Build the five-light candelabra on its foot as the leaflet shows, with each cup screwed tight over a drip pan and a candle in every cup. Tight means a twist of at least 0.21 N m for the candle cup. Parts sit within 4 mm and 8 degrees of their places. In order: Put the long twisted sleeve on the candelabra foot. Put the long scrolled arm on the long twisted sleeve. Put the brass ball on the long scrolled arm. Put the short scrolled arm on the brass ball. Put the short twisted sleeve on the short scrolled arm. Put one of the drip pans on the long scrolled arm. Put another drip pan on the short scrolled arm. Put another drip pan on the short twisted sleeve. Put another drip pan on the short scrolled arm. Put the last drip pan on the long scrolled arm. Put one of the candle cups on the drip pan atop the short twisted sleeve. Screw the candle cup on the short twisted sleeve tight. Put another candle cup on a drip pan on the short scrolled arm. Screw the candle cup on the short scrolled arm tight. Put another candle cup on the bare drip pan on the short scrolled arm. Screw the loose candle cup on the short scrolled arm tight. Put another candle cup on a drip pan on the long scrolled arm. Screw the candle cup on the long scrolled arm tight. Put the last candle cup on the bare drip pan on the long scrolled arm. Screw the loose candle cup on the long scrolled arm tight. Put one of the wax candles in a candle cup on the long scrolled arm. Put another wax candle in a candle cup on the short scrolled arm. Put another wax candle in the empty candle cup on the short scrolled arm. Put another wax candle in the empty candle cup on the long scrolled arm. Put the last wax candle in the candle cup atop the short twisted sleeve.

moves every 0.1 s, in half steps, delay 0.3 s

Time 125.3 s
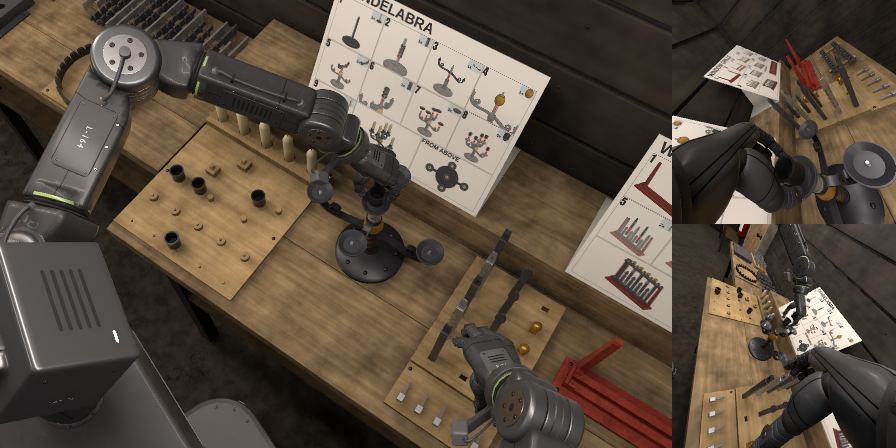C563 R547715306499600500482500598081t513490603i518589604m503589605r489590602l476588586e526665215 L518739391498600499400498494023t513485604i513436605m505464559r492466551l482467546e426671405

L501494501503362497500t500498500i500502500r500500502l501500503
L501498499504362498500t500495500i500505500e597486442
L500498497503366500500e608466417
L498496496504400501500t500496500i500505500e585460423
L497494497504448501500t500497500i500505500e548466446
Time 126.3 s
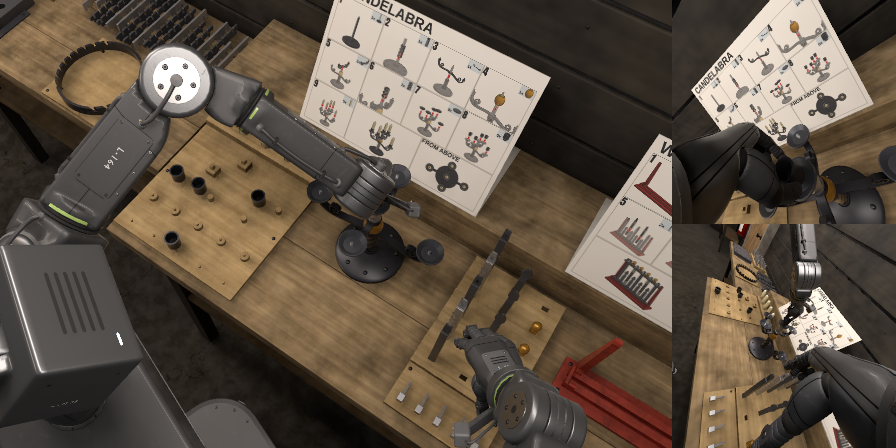C563 R547715306499600500482499598081t513490603i518589604m503589605r489590602l476588586e526664215 L519739391500600499463499407014t514479604i513442605m505464562r492466555l482467550e444662391

L494498500500634497500t500472488i505530487r500500498e424544550
L494498500500630497500t500474490i505529488m500500497r500500498l500500498
L496496502500622497500t500477492i504527490r500500498l500500498
L497496503500618497500t501479493i503525491m500500497r500500498
L497496503498622496500t501481494i504524492r500500498l500500498
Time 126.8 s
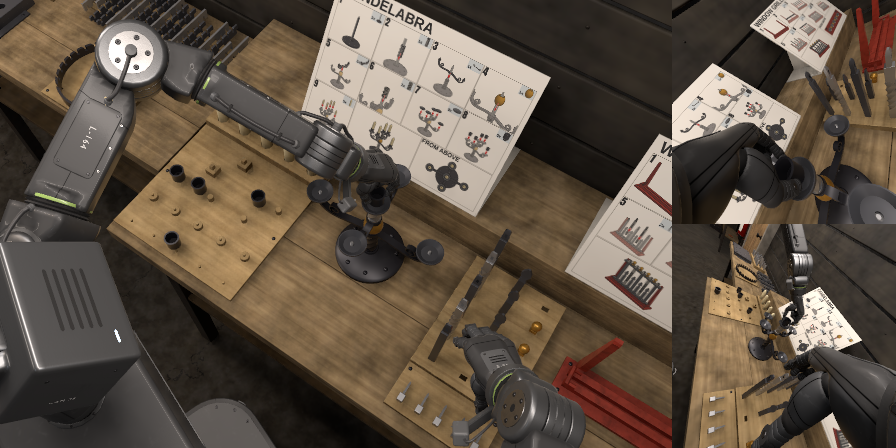C563 R547715306499600500482499598081t513490603i518589604m503589605r489590602l476588586e526664214 L519739391498600500402498481012t513477604i514442605m505463557r492466551l483467546e427670404

L497498503497628497500t500483495i504520494m500500498r500499498l500499498e535586499
L496498502496634496500t500484495i502520494m500499498
L497498500494624498500t499489497i500513496m500499499
L499498499494580498500t500498499i500504499m500500501r500501501l500501501
L499498499497522497500t500501500i501500500e522506490
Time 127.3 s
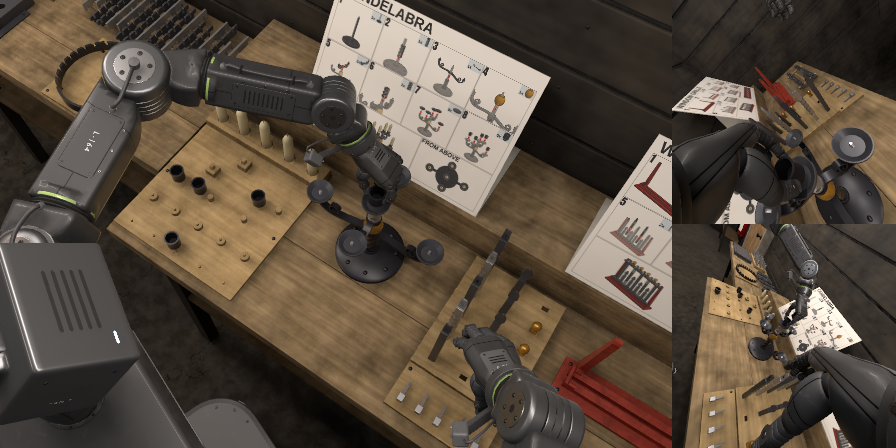C563 R547715306500600500482499598081t513490603i518589604m503589605r489590602l476588586e526664214 L519739391499600501426498567013t514477604i515441606m505463553r492466548l482466543e430686406

L496498499500454500500t500501500i501499500
L494498500501404501500t499501500i500498500e435458525
L494498500500378500500t499502500i500498500
L497496497499372499500t499506500i499496500m500501502r500500501l500500501e453414504
L498496496498380496500t499505500i499496499m500500505r500500503l500500502
